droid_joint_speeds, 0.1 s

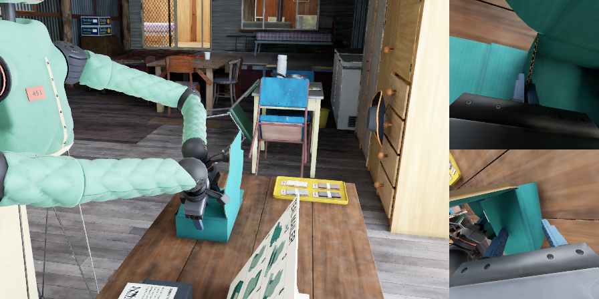R joints 78 48 -99 110 -82 47 -129, 698 -82 87, -2 57 -82, 3 -82 -57, 70. L joints 62 47 -88 119 36 -77 82, 698 158 21, 47 3 -88, 6 -100 0, 3. Torso joints 723. Base. Camera 1018 -1160 646, -22 93 -30, 97 23 1

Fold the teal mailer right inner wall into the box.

[0.18, -0.21, -0.17, 0.01, -0.38, 0.23, 0.48, 0.49, 0.00, 0.00, 0.00, 0.00, 0.00, 0.00, 0.00, 1.00, -0.001, 0.000, 0.000, 0.00]
